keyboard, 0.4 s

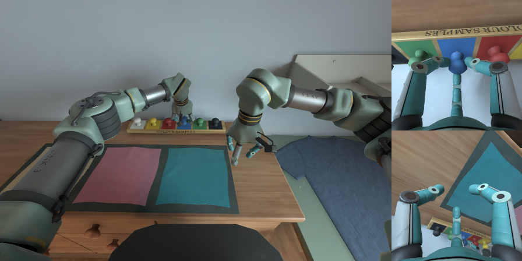R 145 402 331, 0 100 0, -100 0 1, 53, tips 0 -35 146, 30 17 146, -30 17 146. L -58 458 608, 1 91 41, -90 19 -40, 30, tips 0 25 145, 19 -10 145, -19 -10 145. Base. Head 0 41. Camera 1402, 0 66 75, 100 0 0

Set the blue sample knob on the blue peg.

L> f7 x15
